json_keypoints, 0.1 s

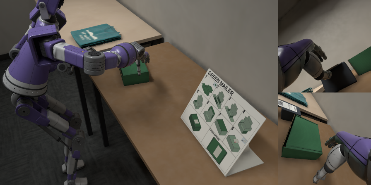R 538 -173 929, 7 12 -99, 51 85 14, 96, tips 15 -11 123, 21 104 124, 4 105 125, -12 105 122. L 314 197 867, 93 11 -34, -34 -4 -94, 39, tips 15 -20 124, 21 -74 126, 4 -74 126, -12 -75 122. Base. Camera 137 -1655 1818, 20 80 -57, 96 -29 -7
{"right": {"points": [529.6, -187.6, 1048.2, 508.5, -222.2, 921.3, 567.9, -123.9, 937.6], "thumb": [15.2, -10.7, 123.5], "index": [20.9, 104.5, 124.5], "middle": [4.0, 104.6, 125.0], "ring": [-12.5, 105.0, 121.6]}, "left": {"points": [202.4, 184.3, 908.2, 304.3, 195.8, 839.2, 324.5, 198.0, 895.0], "thumb": [15.3, -19.7, 124.3], "index": [20.7, -74.1, 125.7], "middle": [4.0, -74.1, 125.8], "ring": [-12.5, -75.2, 122.0]}, "base": [0.0, 0.0, 0.000]}

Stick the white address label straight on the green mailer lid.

{"right": {"points": [529.7, -187.6, 1047.9, 508.5, -222.2, 921.0, 568.0, -124.0, 937.3], "thumb": [14.6, -10.8, 123.5], "middle": [3.5, 104.4, 125.3], "ring": [-12.5, 105.2, 121.7]}, "left": {"points": [205.4, 181.7, 897.6, 309.3, 196.0, 832.1, 327.7, 198.3, 889.2], "thumb": [15.3, -19.4, 124.4], "index": [20.7, -74.2, 125.7], "ring": [-12.5, -75.0, 122.0]}, "base": [0.1, -0.2, 0.000]}
